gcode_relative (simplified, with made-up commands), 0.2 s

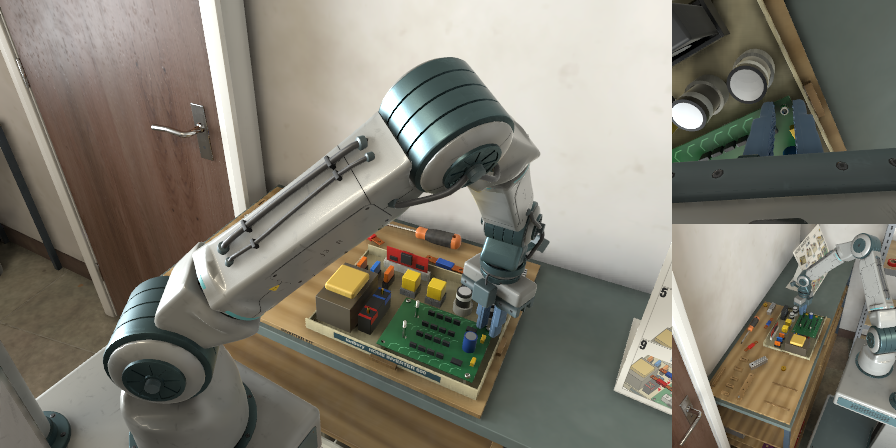R 499 -252 42, 0 0 -100, -31 -95 0, 16. Base. Camera -158 -390 702, 67 47 -57, 56 -83 -2

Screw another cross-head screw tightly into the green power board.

G91 G1 X0.0 Y-0.1 Z-0.1 A0.4 B-0.2 C-0.2 S0.3
